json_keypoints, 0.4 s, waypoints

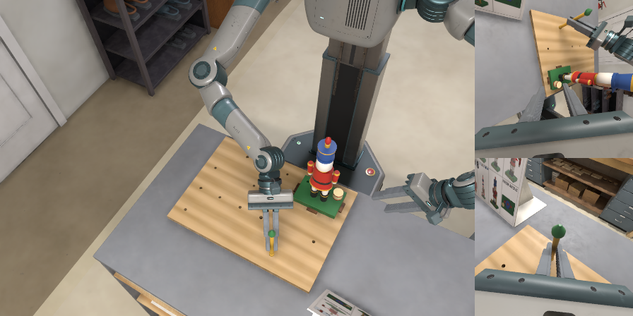R 761 89 933, 61 35 -71, 50 -86 0, 11. L 537 323 1043, 0 -64 -77, 0 -77 64, 45. Base. Camera 1194 330 2101, -46 -34 -82, -51 86 -7
{"right": {"points": [687.4, 46.7, 1018.1, 753.1, 102.4, 933.2, 768.7, 75.7, 933.4]}, "left": {"points": [537.0, 400.2, 1134.4, 537.4, 297.9, 1063.7, 537.2, 348.0, 1021.5]}, "base": [0.0, 0.0, 0.000]}

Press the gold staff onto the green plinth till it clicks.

{"right": {"points": [687.3, 46.2, 1018.8, 755.6, 97.1, 933.7, 765.7, 79.8, 933.8]}, "left": {"points": [536.6, 400.0, 1134.0, 537.0, 297.7, 1063.3, 537.1, 347.8, 1021.1]}, "base": [0.0, 0.7, 0.000]}
